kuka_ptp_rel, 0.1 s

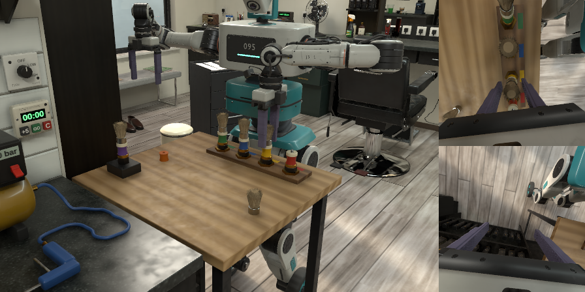R joints 115 100 -85 129 -74 115 -147, 256 -422 180, 0 0 -100, 0 100 0, 128. L joints 104 56 -99 126 98 -88 161, 358 213 93, 0 0 -100, -100 -2 0, 54. Torso joints 353. Base. Camera 1379 803 542, -74 -56 -37, -61 80 0

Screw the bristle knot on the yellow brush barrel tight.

L: PTP_REL {A1 -0.04, A2 -0.03, A3 0.05, A4 -0.04, A5 0.02, A6 -0.02, A7 -0.22}
L: GRIP(49.1)
